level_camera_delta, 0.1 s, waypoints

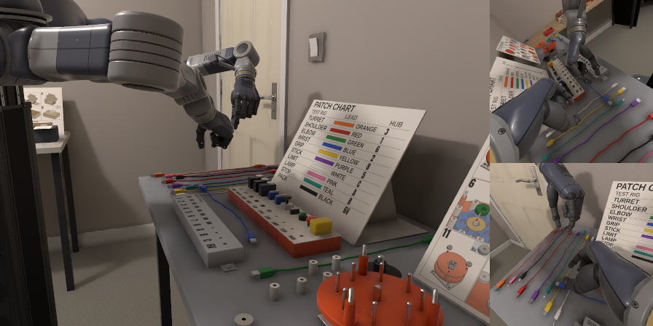R -97 171 983, -33 78 53, 86 2 51, 11, tips 15 28 124, 15 65 126, 7 43 74, -10 40 66, -21 39 60. L -30 128 1084, -20 98 -4, -19 0 98, 13, tips 15 -27 124, 15 -67 126, 6 -43 74, -10 -40 66, -22 -39 59. Base. Camera 316, 0 22 98, 100 0 0

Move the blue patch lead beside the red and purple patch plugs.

R498558507500504500501t500500500i500500499m500500500r500500500l500500500 L500501500500501499499t500500500i500500500m500500499r500500500l500500500 B500500500
